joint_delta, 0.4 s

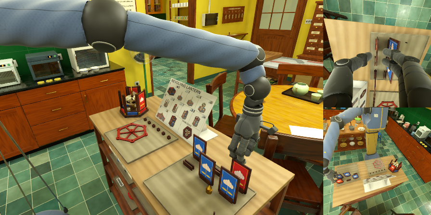R joints 89 45 -125 32 -69 28 -97, 863 -822 190, -1 0 -100, -100 2 1, 26, tips 0 -25 177, 15 24 178, -15 24 178. Torso joints 907. Base. Camera 307 -1088 679, 52 72 -45, 80 -60 -5

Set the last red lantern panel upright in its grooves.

R491494492494513507506501t500500500i500500500m500499500 B500500500
